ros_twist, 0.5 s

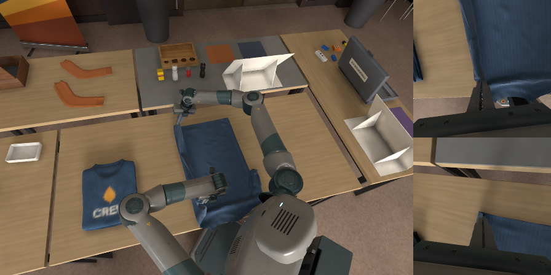R 734 -443 83, 23 15 -96, -67 -70 -26, 3. L 335 -98 122, 13 13 -98, -69 -70 -18, 3. Base. Camera 246 175 1253, 21 -46 -86, -85 -52 7

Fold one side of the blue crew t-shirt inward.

right_twist: {linear: {x: -0.029, y: -0.034, z: -0.041}, angular: {x: 0.12, y: -0.11, z: 0.00}}
right_gripper: {position: 0.001}
left_twist: {linear: {x: -0.057, y: -0.056, z: -0.069}, angular: {x: 0.09, y: -0.10, z: 0.00}}
left_gripper: {position: 0.000}
cmd_vel: {linear: {x: 0.000, y: 0.000}, angular: {z: 0.000}}
